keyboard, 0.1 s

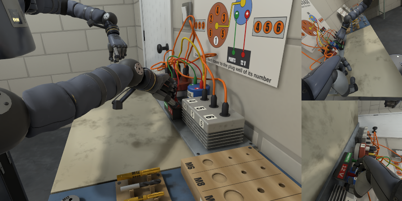R 72 261 618, 76 64 3, -4 0 100, 11, tips 17 29 106, 18 65 108, 7 43 74, -10 40 66, -21 39 60. L -184 179 946, -15 98 -10, -53 0 85, 11, tips 17 -29 106, 18 -65 107, 7 -44 74, -10 -40 66, -22 -39 59. Base. Camera 321, -2 37 93, 100 6 0

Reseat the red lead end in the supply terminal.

-
